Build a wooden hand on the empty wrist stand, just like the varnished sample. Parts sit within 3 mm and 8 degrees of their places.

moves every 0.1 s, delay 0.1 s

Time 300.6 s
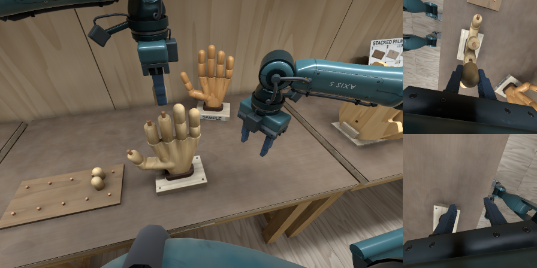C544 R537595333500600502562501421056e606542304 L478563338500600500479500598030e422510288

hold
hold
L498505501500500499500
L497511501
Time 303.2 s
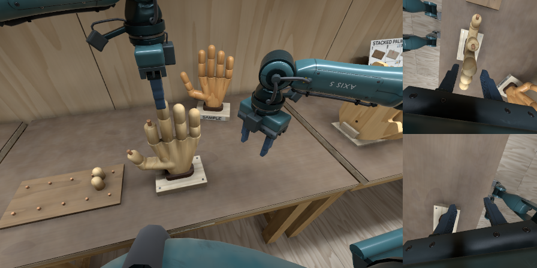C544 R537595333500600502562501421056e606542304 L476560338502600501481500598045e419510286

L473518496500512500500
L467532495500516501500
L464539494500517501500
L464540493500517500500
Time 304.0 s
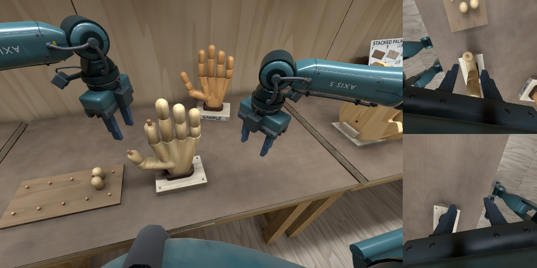C544 R537595333500600502562501421056e606542304 L447587333501600500528500596045e394525278

L463540494500517501500
L464540494500517500500
L464539493500517500500
L464539493500517501500
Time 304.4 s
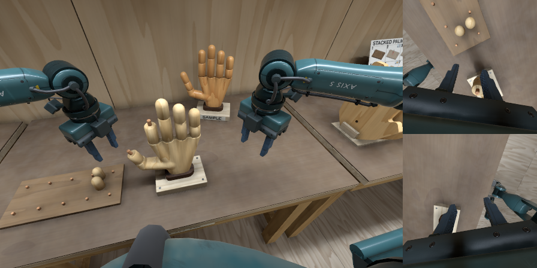C544 R537595333500600502562501421056e606542304 L431605330501600500552500585045e385534271

L467538494500516500500
L472537494500514500500
L482530497501508501500
L493520499501503500500
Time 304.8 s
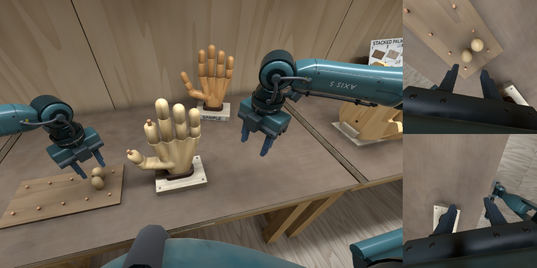C544 R537595333500600502562501421056e606542304 L417622327500600499570500572045e381542267

L499511500500501500500
L500503500
hold
hold
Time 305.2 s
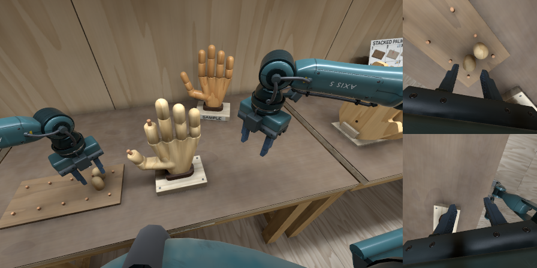C544 R537595333500600502562501421056e606542304 L416626327500600500571500571045e381543267

hold
L499507500
L499515500e502502503
L500521500e504507505
L500522501e503510503
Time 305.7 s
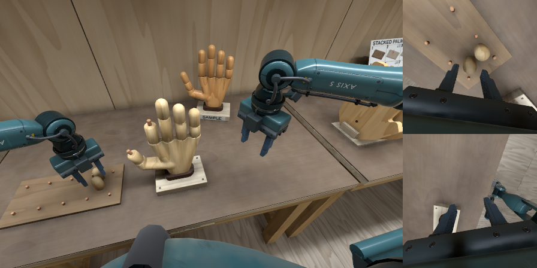C544 R537595333500600502562501421056e606542304 L416630327500600500571500571045e382545268

L500521500
L500516500
L500509500
hold
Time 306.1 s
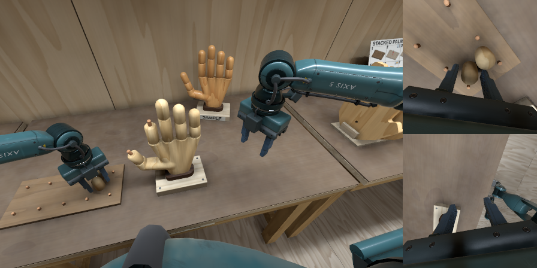C544 R537596333500600502562501421056e606542304 L416639327500600500571500571045e383549269

L500500500
L500500500500500500460
L500500500500500500460
L500500500500500500460
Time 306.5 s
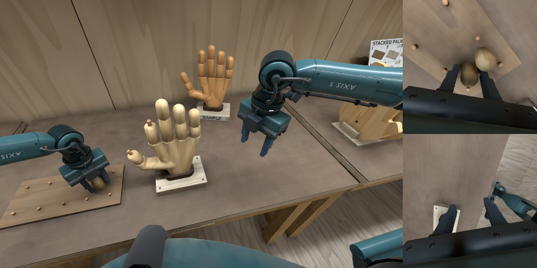C544 R537596333500600502562501421056e606542304 L416639327500600500571500571035e383549269

L500500500500500500466
hold
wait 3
L500491500
L501480500500499500500
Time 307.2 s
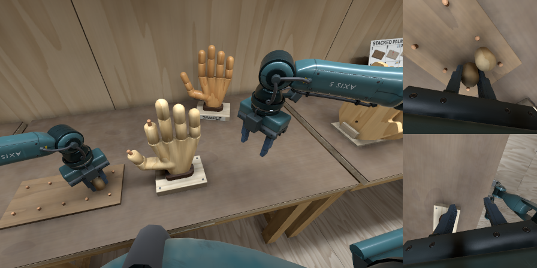C544 R537596333500600502562501421056e606542304 L416638327500600500571500571029e383548269

L508468501500495500500
L517461503500491500500
L526458504500487500500
L531459505499483500500
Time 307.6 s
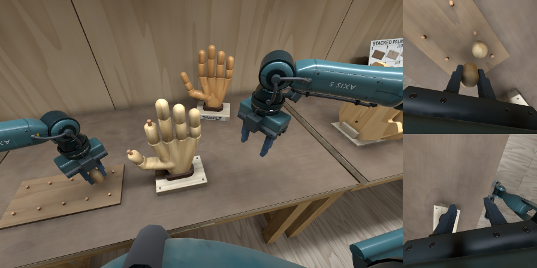C544 R537596333500600502562501421056e606542304 L421624328500600501563499577029e383541270

L533458505499482500500e513478513
L532458506500482500500e515476513
L533458506500482500500
L534457505500482500500
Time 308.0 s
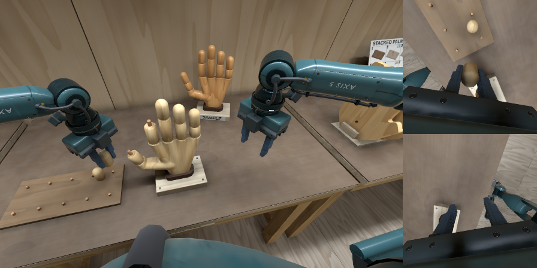C544 R537595333500600502562501421056e606542304 L436605331500600500539500592029e389531275

L534457505500482500500
L535456506500481499500
L534458506499481499500
L533458506499482500500
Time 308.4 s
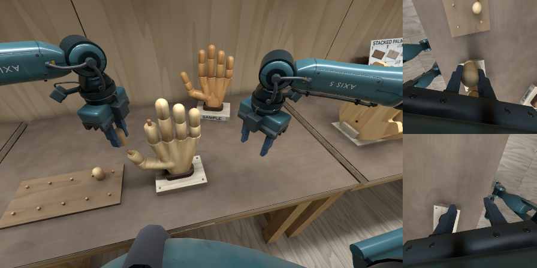C544 R537595333500600502562501421056e606542304 L451585333500600500512500599029e399522281

L532459505500483500500
L531462504500483500500
L525472504500486500500
L518484503500490500500
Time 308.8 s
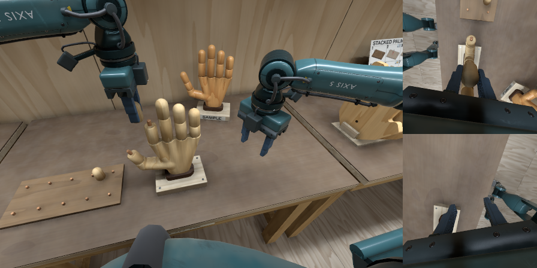C544 R537595333500600502562501421056e606542305 L465568335500600500486500599029e411513284

L509498502500495500500
L503508501
L501508500
hold
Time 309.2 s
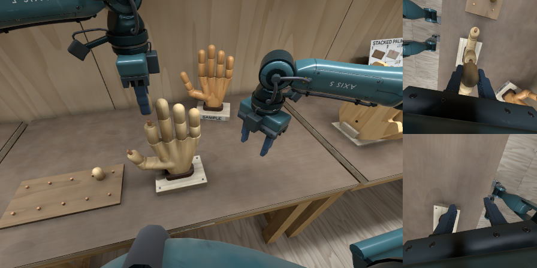C544 R537595333500600502562501421056e606542304 L469568336500600500479500598029e413513285

hold
L498506501
L497512502500499500500
L498512502
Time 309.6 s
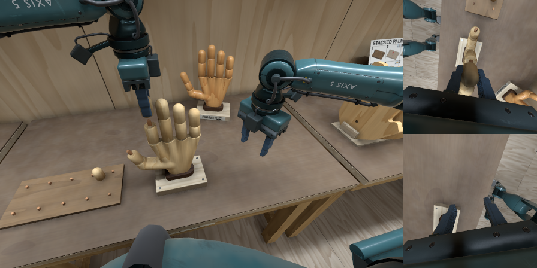C544 R537595333500600502562501421056e606542304 L468570336500600500479500598029e412515286

L500510501
L500510500
L500510500
L500510500
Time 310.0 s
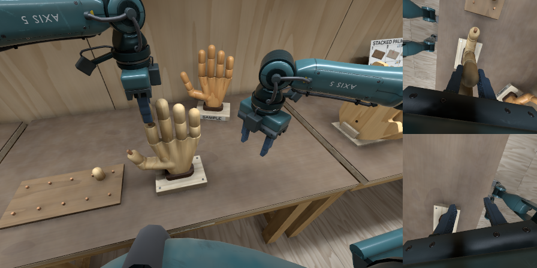C544 R537595333500600502562501421056e606542304 L468575337500600500478500598029e412517286

L500510500
L500506500
L500503500
hold
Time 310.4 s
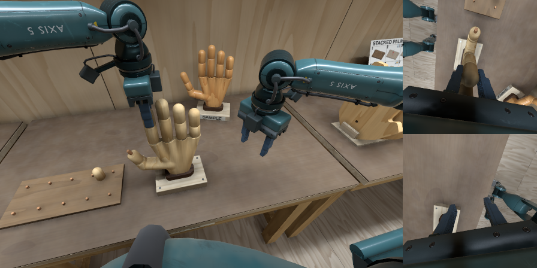C544 R537595333500600502562501421056e606542305 L468577337500600500478500598029e412518287

hold
L500503500500500500516
hold
hold
hold
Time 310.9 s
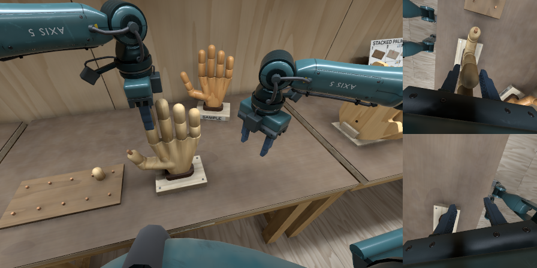C544 R537595333500600502562501421056e606542304 L468578336500600500478500598045e411518287

hold
hold
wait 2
L499492500
L499482500
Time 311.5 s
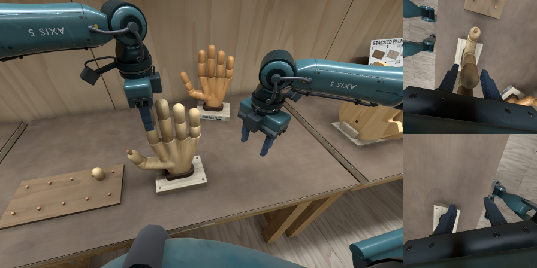C544 R537595333500600502562501421056e606542304 L468577336500600500478500598045e411517286

L497473500
L493470500
L482478500
L471489501
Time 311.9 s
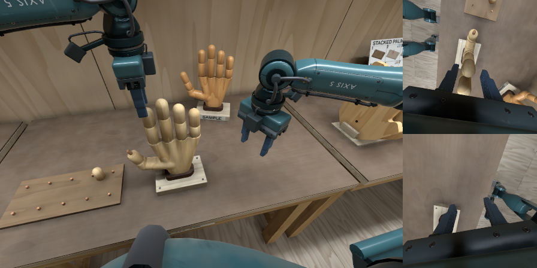C544 R537595333500600502562501421056e606542304 L464565337500600500478500598045e410513284

L461501501
L454510500e472505484
L454520499
L458527499
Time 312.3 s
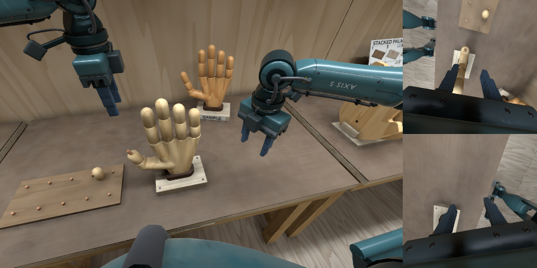C544 R537595333500600502562501421056e606542304 L447568337500600500478500598045e401514279

L465535499
L471540500
L474544500
L476544500
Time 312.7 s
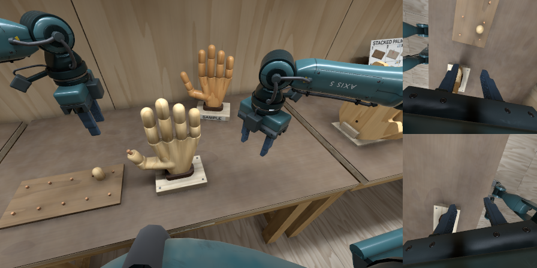C544 R537595333500600502562501421056e606542304 L431586337500600500478500598045e390524274

L477545500
L478545500
L477545500
L477544500
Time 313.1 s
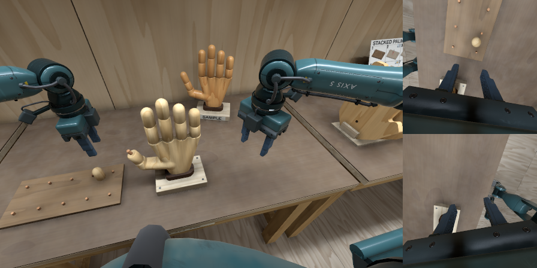C544 R537595333500600502562501421056e606542304 L421607337500600500478500598045e386534272

L479541500e496515497
L483537500
L491529500
L497520500
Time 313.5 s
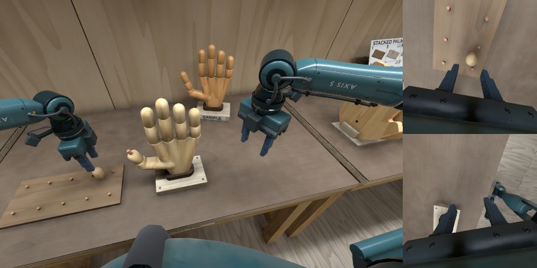C544 R537595333500600502562501421056e606542304 L414623337500600500478500598045e385541272

L500510500
L500502500
hold
hold
L499507501
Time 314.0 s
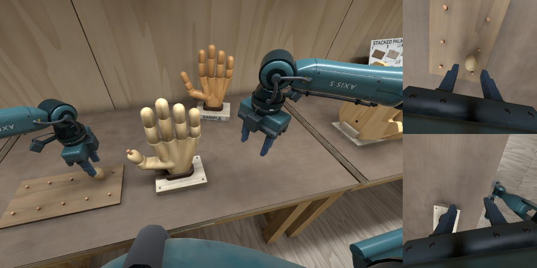C544 R537595333500600502562501421056e606542304 L414625337500600500478500598045e385542272

L498515502
L499521501
L499522501
L500521500
